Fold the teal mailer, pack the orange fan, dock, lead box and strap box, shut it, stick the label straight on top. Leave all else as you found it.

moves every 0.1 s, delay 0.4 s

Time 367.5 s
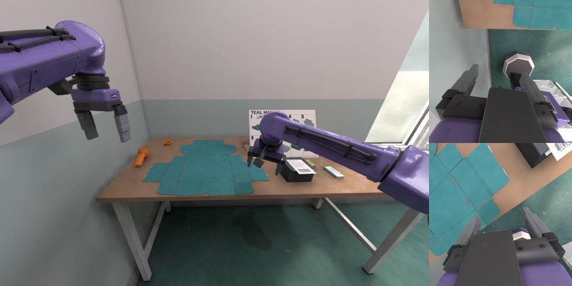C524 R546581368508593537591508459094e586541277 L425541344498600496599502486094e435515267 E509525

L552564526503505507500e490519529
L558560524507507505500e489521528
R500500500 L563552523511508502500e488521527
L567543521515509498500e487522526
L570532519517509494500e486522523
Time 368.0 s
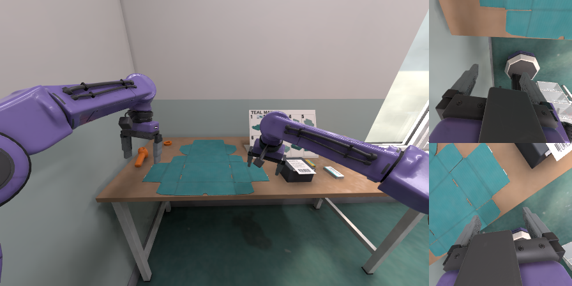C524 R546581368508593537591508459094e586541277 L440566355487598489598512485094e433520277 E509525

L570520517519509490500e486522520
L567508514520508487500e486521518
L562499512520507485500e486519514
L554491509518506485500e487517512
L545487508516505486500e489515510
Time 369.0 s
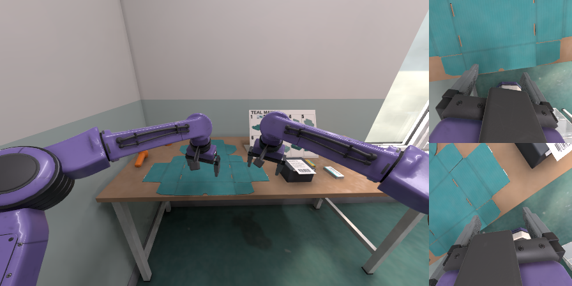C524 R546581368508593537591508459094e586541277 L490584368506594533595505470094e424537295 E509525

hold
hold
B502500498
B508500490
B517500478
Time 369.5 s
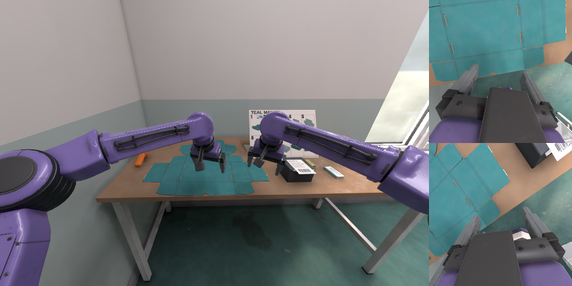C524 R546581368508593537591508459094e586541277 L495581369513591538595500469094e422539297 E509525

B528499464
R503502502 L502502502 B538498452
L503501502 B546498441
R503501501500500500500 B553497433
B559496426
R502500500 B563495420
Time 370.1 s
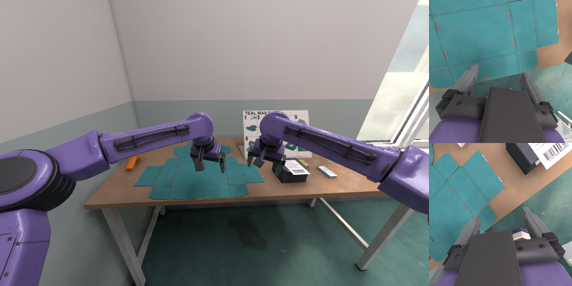C524 R547581368509592537591508459094e586541278 L495581369513591539595500468094e423539297 E509525

L502501500 B565495418
B566495417
B565495419
B563495422
B558496427
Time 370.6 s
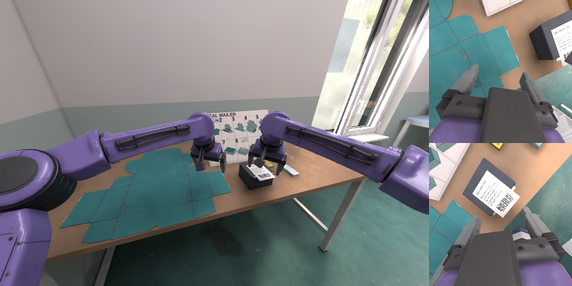C524 R547581368509592537591508459094e586541277 L496581369513591538595500468094e423539297 E509525

B552497436
B544497445
R498498498 B536498455
L499499499 B526499467
L498499499 B516499481
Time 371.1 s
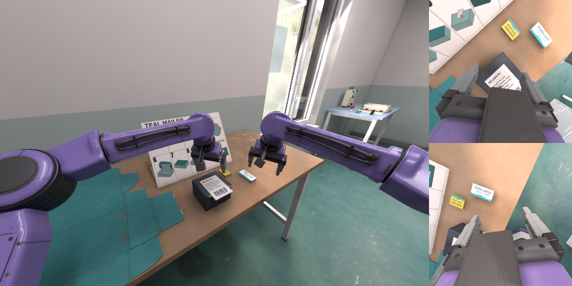C524 R547581368509593537591508459094e586541276 L496582369513592538595500468094e423539296 E509525

B507499493
R497498498 L497498498 B501499504
R498499499 B498499515
B498499525
R499500501 L498500500 B498499535
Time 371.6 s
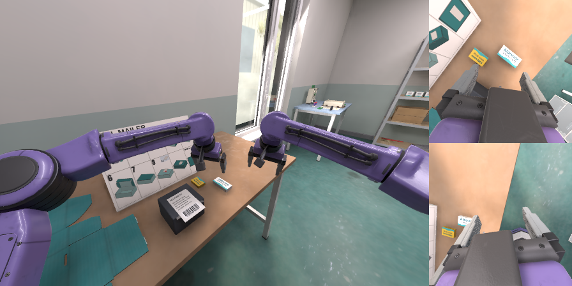C525 R547581368508593537591508459094e586541276 L496582369513592538595500468094e422539296 E509525

B498499544
R498500500 B497499553
B496499561
B496499568
R499499500 L499500500 B496499573
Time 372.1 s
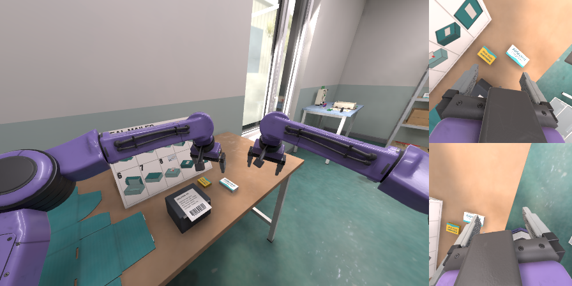C524 R546581368509592537591508459094e586541277 L495581369513592538595500468094e422539297 E509525

L499500500 B496499578
B496499583
B496499586
R499500500 L499499499 B495499588
R499500500 B495499588
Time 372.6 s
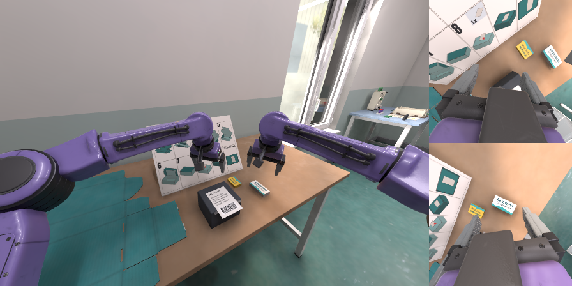C524 R546581368509592537591508459094e585541277 L495581369513591538595500468094e422539297 E509525

B496499586
B496499584
B496499581
B496499577
B497499571
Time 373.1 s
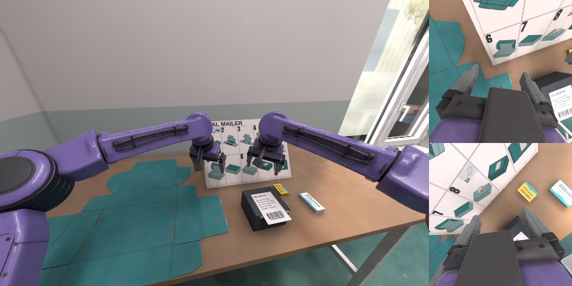C524 R546581368509593537591508459094e585541277 L495582369513592538595500468094e422539296 E509525

L501500500 B497499565
R501500500 B498499557
R502500499 B498499549
B498499541
L501500500 B499499532
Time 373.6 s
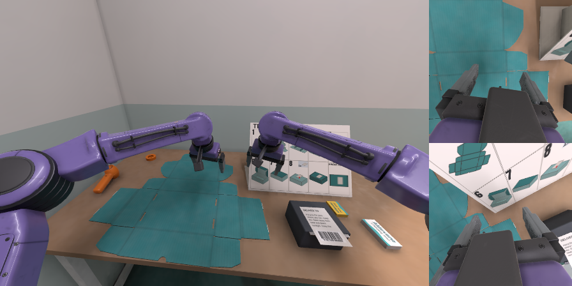C524 R546581368509592537591508459094e585541277 L495581369513591538595500468094e422539296 E509525

B500499521
R502500500 L502500500 B500499510
L503500500
hold
hold
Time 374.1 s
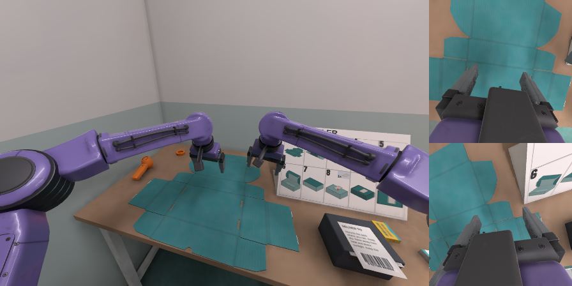C524 R546581368509592537591508459094e586541277 L495581369513591538595500468094e422539297 E509525

hold
hold
hold
B500500500
E495512
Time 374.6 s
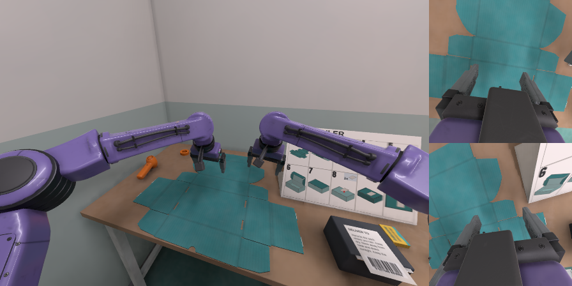C524 R546581368509592537591508459094e586541277 L495581369513591538595500468094e422539297 E509525

E485537
E474564
E469579
E473569
hold
hold
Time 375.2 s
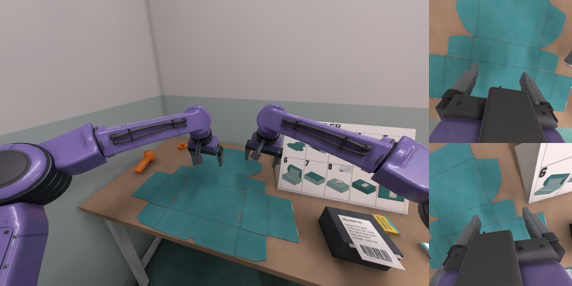C528 R542580370508592537592508462094e584539280 L491580369512591539596500471094e420537295 E507529

hold
hold
hold
hold
hold
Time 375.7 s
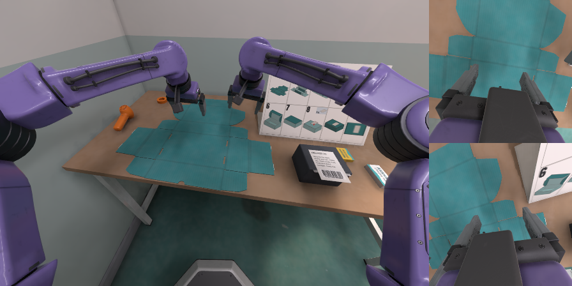C544 R527574376503592538596508472094e578533291 L476574370507591540598500482094e414531288 E501545

R500503503500500500460 L500508514500500500460
R500507507500500500460 L501517528500500500460
R501512511500500500460 L501527544500500500460
R501515514500500500518 L502531553500500500511
R501517515 L502533558e537535530
R501516516 L502533558501499500500e543540529
R501517516 L502532552e545542525
R501515515 L501530546
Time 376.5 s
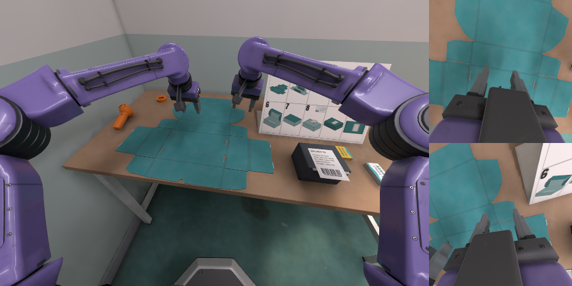C544 R526575378503592538596508472043e577534293 L476578378507592539598500482050e418534292 E501545

R500515514 L501529537
R501515515 L501530525
R501517516 L501530513
R501517517 L501524506
R500517515 L500517502
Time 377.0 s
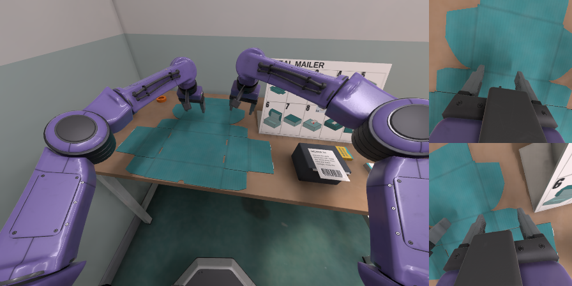C544 R527583384503593538596508472072e574539296 L476592400507592539598500483070e436550304 E501545

R500514513 L500512501
R500512511500499500500 L499509497
R501510510 L495509488
R500509509 L490509478
R500505506 L486510469
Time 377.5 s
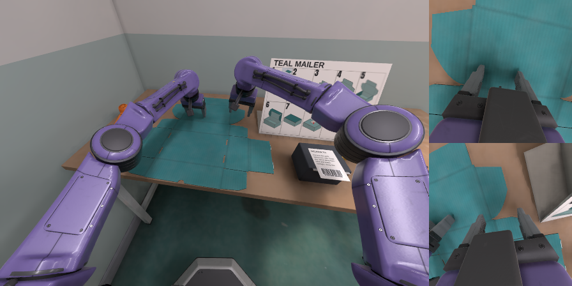C544 R527589391504593538596508472072e570544299 L477603406507592540598500483070e444560306 E501545

L484510465e449479487
L485510466e457485487
L487510470
R499501501 L491510480
hold
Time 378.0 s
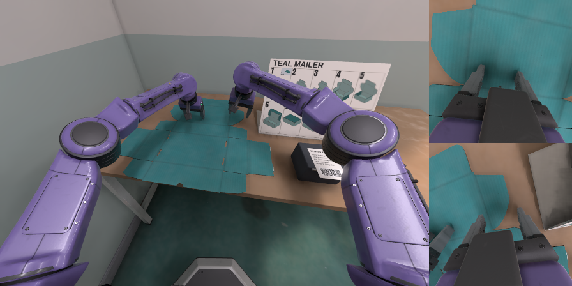C544 R527594395503593538596508473072e566547302 L474603402507591542599500483070e431553305 E501545

L497510495
hold
hold
hold
hold
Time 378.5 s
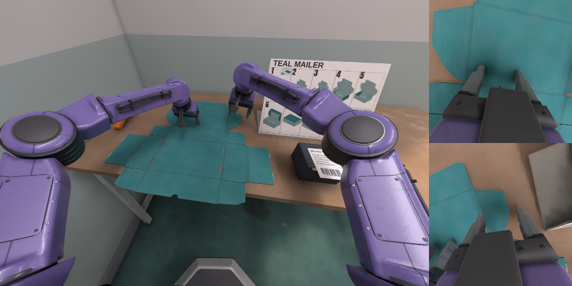C544 R527593395503592538596508473072e567547302 L470603392507591542599500483070e418547300 E501545

hold
R499501502
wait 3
R499513509500499500500
R498524516500498500500
R497531518
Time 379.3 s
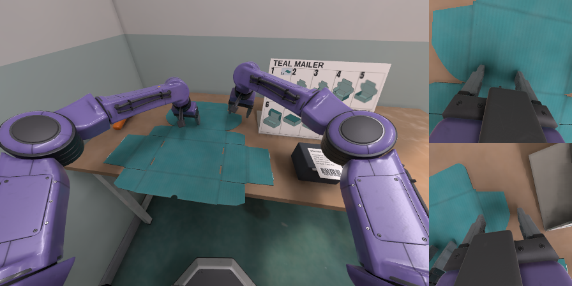C544 R527594396503592538596508473072e566548302 L470603392507591541599500483070e418547300 E501545

R495527514e489521506
R490517508
R486509505
R487502503
R490501503
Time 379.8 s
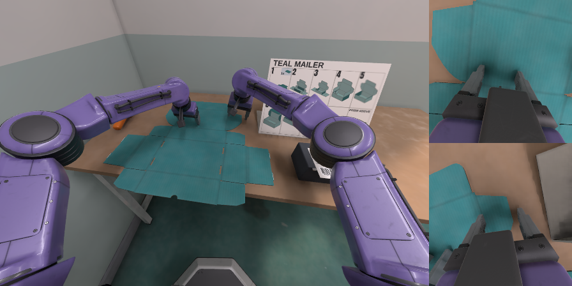C544 R527601400502593538596508474072e563552304 L470603391507591541599500483070e418547300 E501545

R493499502
R494496502500499501500
R494494501
R493492501
R493490502
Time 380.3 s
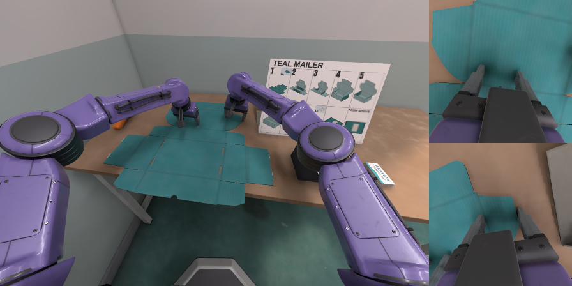C544 R523603401504593538596507474074e557556305 L469603392507591541599500483070e418547300 E501545

R492488502
R491486502
R490484502
R489484502
R490486502
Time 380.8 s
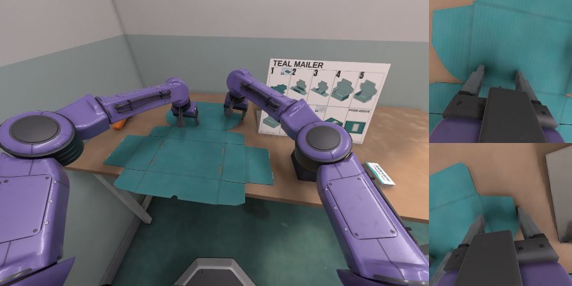C544 R523600402504592538597507475074e556556305 L469603391507591541599500484070e418547300 E501545

R500492501
R511500499
R518512498
R518523498
R509529499
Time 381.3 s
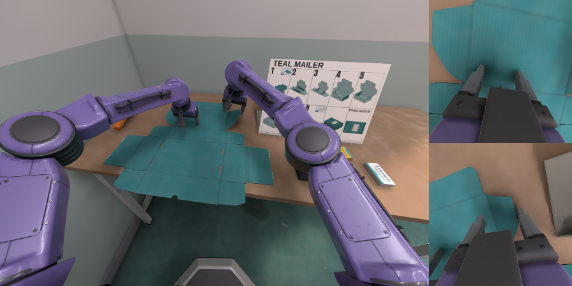C544 R521593402503592538597507475073e550556304 L469603391507591541599500484070e418547300 E501545

R500527501
R492518502
R488509503
R488499502
R491493502
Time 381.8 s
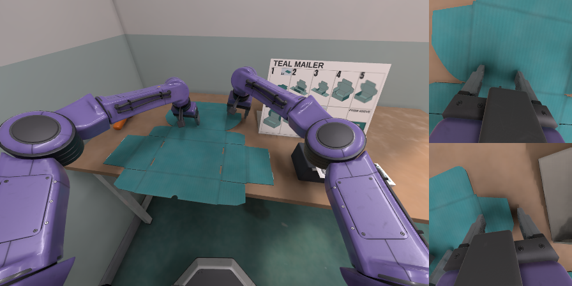C544 R526600401502592538597508475072e560553304 L470603391507591541599500484070e418547300 E501545

R492488502501500503500
R490484503501500506500
R486482503502498510500e508496498
R482481503503496514500e514496499
R477484502503495513500e512498499
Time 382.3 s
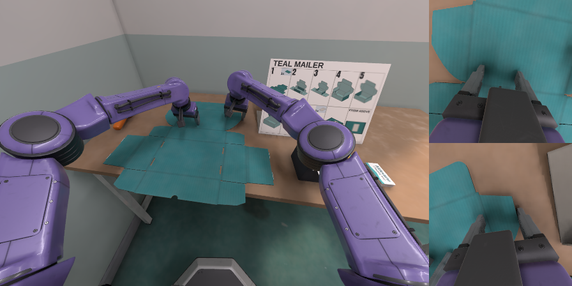C544 R523601401503592538596508475073e557555305 L469603391507591541599500484070e418547300 E501545

R474490502502494510500
R477500500500494500500
R485508498498494491466
R495512496497496485500
R498514495497497484460
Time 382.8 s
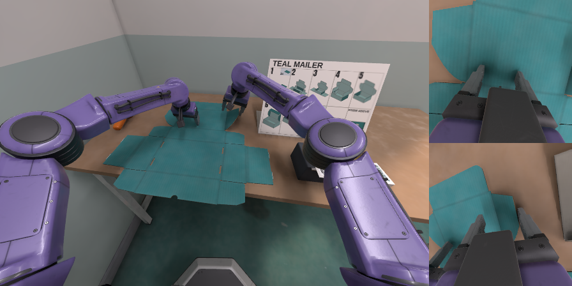C544 R518593402489591541595521479073e560553305 L469603392507591541599500484069e418547301 E501545

R496515495497499487471
R492517496497499491486
hold
hold
hold
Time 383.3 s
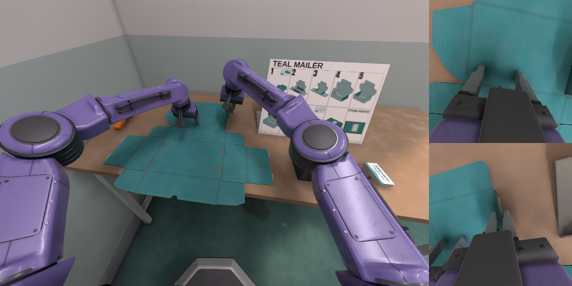C544 R517592401500592539599506484013e552554305 L469603392507591541599500483069e418547301 E501545

hold
hold
R500503503499500500500
hold
hold
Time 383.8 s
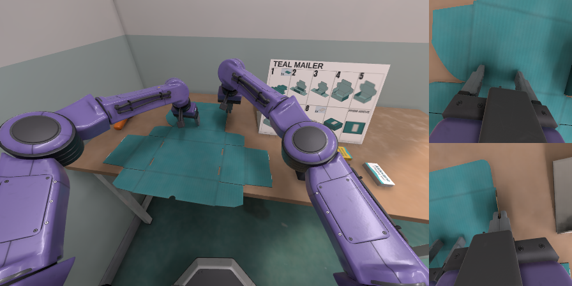C544 R515592400504592539599502484004e548555304 L470603392507591541598500482069e418547301 E501545

hold
hold
R500502502500500500500
hold
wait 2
R502502502500500499514
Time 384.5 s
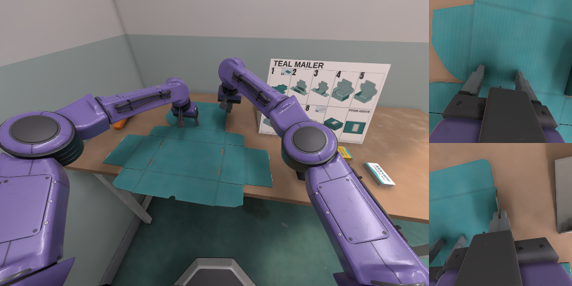C544 R515591399503592538599503485003e547555304 L470603391507591540598500482069e418547300 E501545

R502502502500500499507
hold
hold
hold
hold
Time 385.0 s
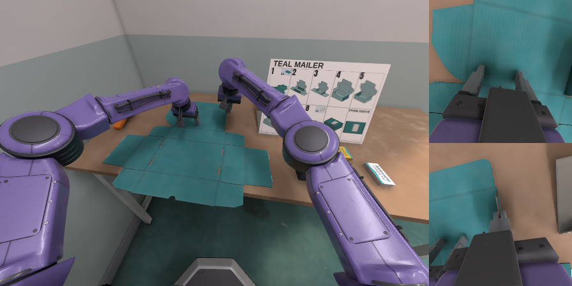C544 R515591399502592538599504485014e548554304 L470603391507591540598500482069e418547300 E501545

R499502502499500500490
hold
R501503502
hold
hold
R502503502500500499514
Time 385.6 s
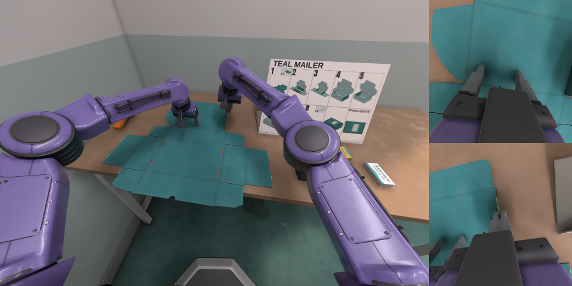C544 R515591399502592538599504485003e548554304 L470603391507591540598500482069e418547300 E501545

R502503502500500499507
hold
hold
R499508501499500499500
R498521498498500496500
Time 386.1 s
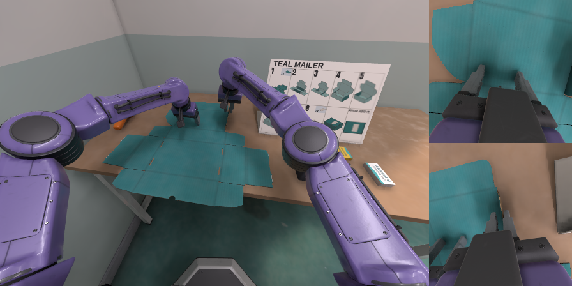C544 R515591400503592538599504484014e548555304 L470603391507591540598500482069e418547301 E501545

R498531496498500494500
R496536495497500494500
R490537495 L501503500
R499504504499500500500 L499504504 B500500500
R497502507500500501497 L499504505
hold
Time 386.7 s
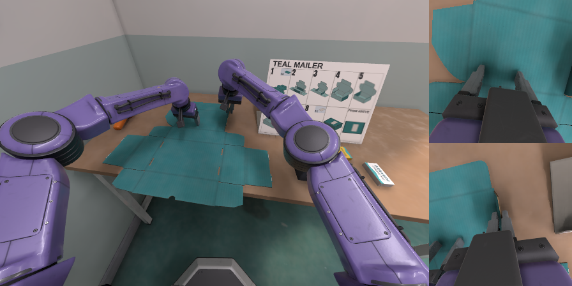C544 R517592400507592539599500484011e548554304 L469603391507591540598500483069e418547301 E501545

R505500505
hold
R503500502500501499496
R500501501500500500500 B500500500
hold
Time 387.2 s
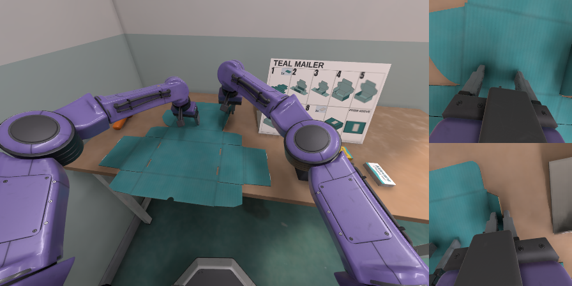C544 R517593399508592538599498484016e549554303 L470603391507591540598500483069e419547300 E501545

R500501500
hold
hold
R500501501500500500500
hold
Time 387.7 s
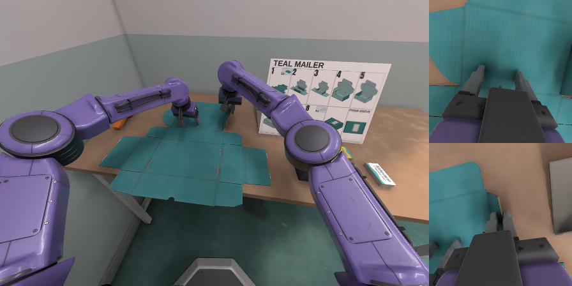C544 R517593399507592538599499484015e549554303 L470603391507591540598500483069e418547300 E501545

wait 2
R500501501500500499513 L499505501
R500500501500500500500 L499507502
R500498500501500504500 L499508502
R498495500502499510500 L499509502
R492492500503498514500
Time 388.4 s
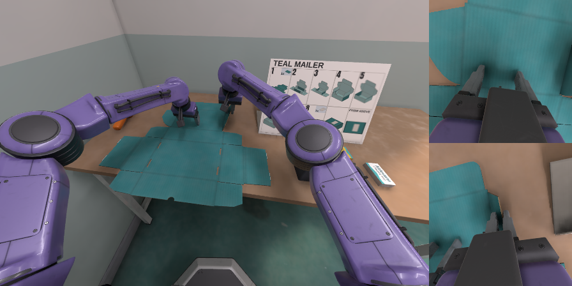C544 R517593399507592539599499484014e549553303 L470603391507591540598500483069e418547300 E501545

R484491501504499514500
R477493502503499512500
R476496503502500509492
R483500503
R491504502
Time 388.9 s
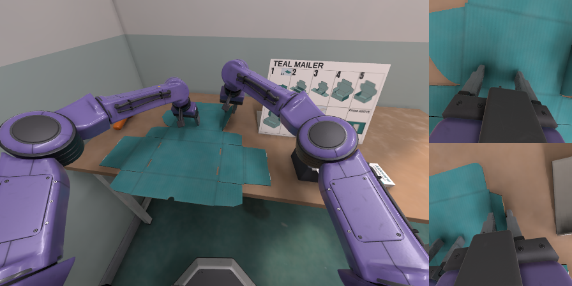C544 R516591399499591541599508485028e556551303 L470603391507591540598500483069e418547300 E501545

R496508501
R499511501
R500513501499500501500
R500514500498499501500
R500514501497499500500
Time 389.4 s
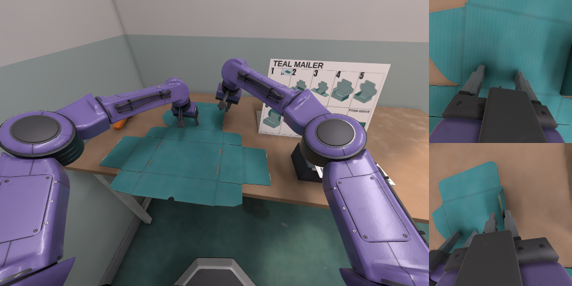C544 R509589399488589544597520486020e556550303 L469603391507591540598500483069e418547300 E501545

R500514501496499498500
R502511501496500492500
R504508501496500486500
R507504501497500484500
R508503500498500485500
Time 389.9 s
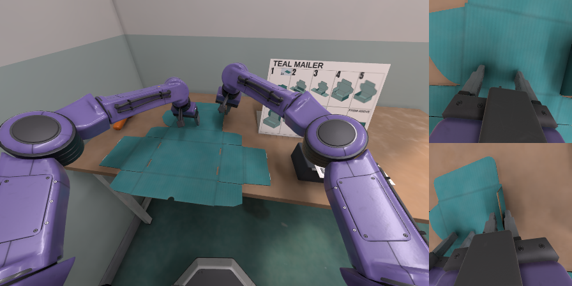C544 R509593399487590542597520486020e558551304 L469603391507591540598500483069e418547300 E501545

hold
hold
hold
R500501502500500499480
hold
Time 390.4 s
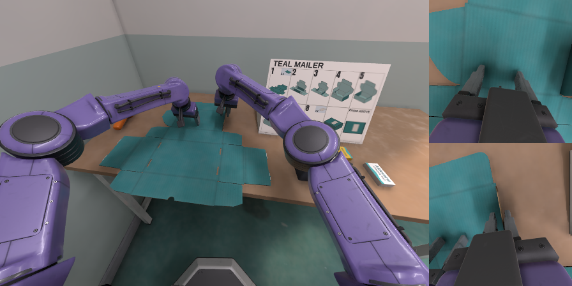C544 R511596398502593538599504486020e548555304 L470603391507591540598500483069e419547300 E501545

hold
hold
hold
R502502502499500499500
hold
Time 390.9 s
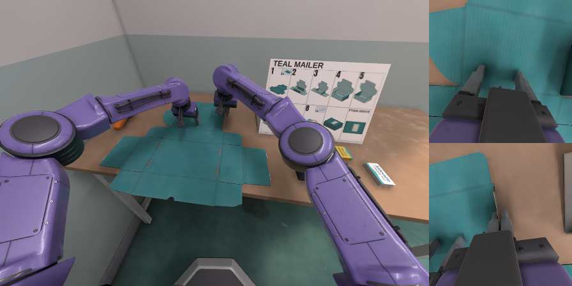C544 R512596398505592538599500486007e546555303 L470603391507591540598500482069e419547300 E501545

hold
hold
hold
L497495495500500500500
L496483487
R503502501 L492480468502499500500
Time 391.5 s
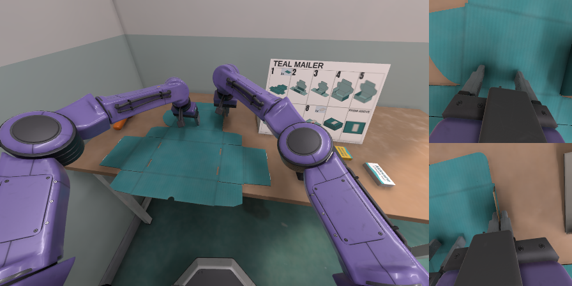C544 R511596398505592538599501486007e546555304 L470603391507591541598500483069e419547300 E501545

L490484449504499499500e458476469
L487494435506499499500e449478461
L486499430506499499500e450483458
L486500430506499499500e455486457
L487500430505498499500e459491457
L487500431505498499500e461496457
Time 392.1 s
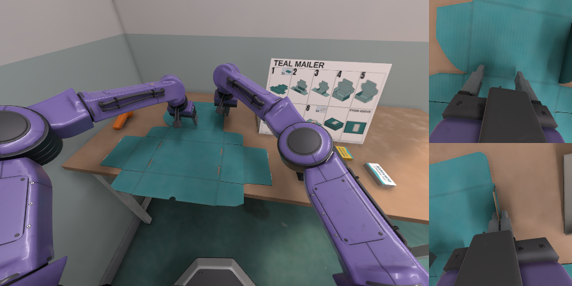C544 R512596398505592538599500486007e546555303 L468598382507590543599500483070e411541294 E501545

L487502435504498499500e465502460
L490509450503499500500
R500499499500500499500 L494516468
R500487496504500499500 L498519486
R499472491509500498500e532468492 L500516495500500500500
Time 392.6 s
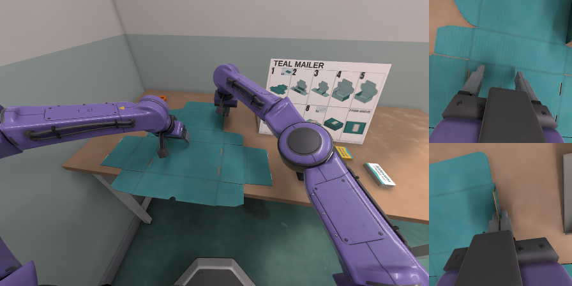C544 R512596398506593538599500486007e546555303 L462598353508585551599500485070e392535276 E501545

R498457481515500498500 L500512498
R496450472519500497500 L500512498
R494449463519500497500
R493452458519500497500e530449465 L499513499
R492457452517500497500e525455463
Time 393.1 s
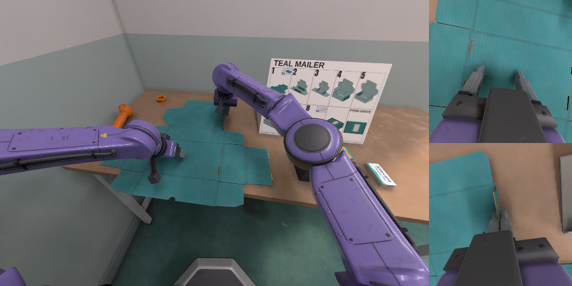C544 R512593397507591541599499485007e550550302 L460602340508584554599500486070e385537268 E501545

R491463448515499498500
R491472444512500498500
R490480443508500498500
R491486448505500498500e506476468
R493490460502500499500 L499513499
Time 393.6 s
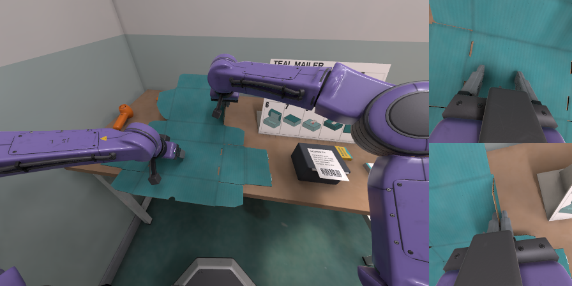C544 R510573383510574567599500485007e566528290 L459603340508582556599500486070e384538269 E501545

R497496488497500500500
R501502516491500501500
R504508540485500502500e493523532
R505512552482500502500e488532540
R506517554481500503500
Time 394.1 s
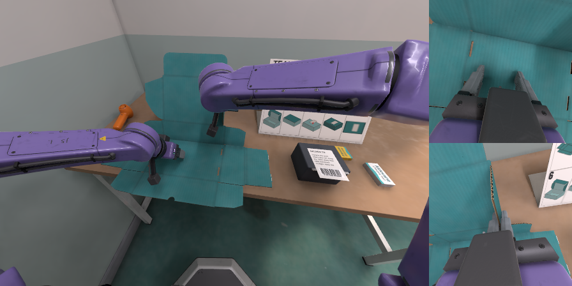C544 R507565361511563577599500486007e571515275 L459603340509582556599500485070e384538269 E501545

R508522552481501503538
R510521539481501503500
R513515524482501503500
R519503504487500502500
R524490491
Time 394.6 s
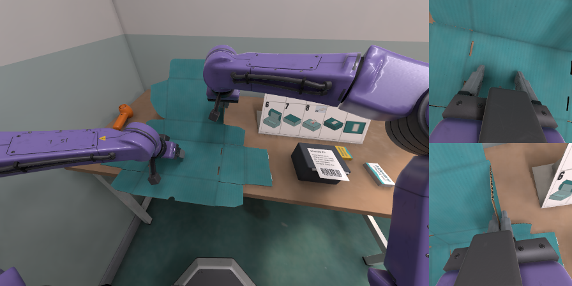C544 R508569374509578562599499486007e567524286 L459602340508582556599499486070e384538268 E501545

R520487489
R511492493
hold
hold
hold
